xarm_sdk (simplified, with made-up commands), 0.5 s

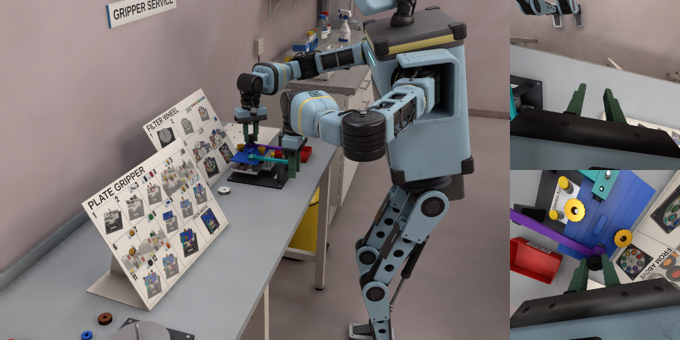R 520 -114 110, 0 1 -100, 89 45 0, 25. L 352 272 173, 0 0 -100, 25 97 0, 33. Base. Camera 336 1596 828, 9 -89 -44, -100 -9 -1
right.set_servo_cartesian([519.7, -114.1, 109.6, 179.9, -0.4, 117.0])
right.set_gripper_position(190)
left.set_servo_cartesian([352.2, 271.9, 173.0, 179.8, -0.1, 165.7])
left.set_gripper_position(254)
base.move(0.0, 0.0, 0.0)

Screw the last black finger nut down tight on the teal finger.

right.set_servo_cartesian([519.0, -113.8, 109.2, 180.6, 0.0, 51.2])
right.set_gripper_position(3)
left.set_servo_cartesian([352.2, 272.0, 172.9, 179.8, -0.1, 165.7])
